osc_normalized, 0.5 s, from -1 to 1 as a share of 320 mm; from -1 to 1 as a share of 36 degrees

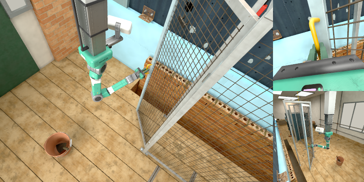R 469 -175 1066, 99 -11 7, -11 -99 0, 12. Base. Camera -449 -730 2349, 43 29 -85, 72 -68 14

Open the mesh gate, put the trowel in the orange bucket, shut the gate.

[-0.095, -0.017, 0.000, 0.000, 0.000, 0.000, 0.97, 0.097, 0.022, -0.001]
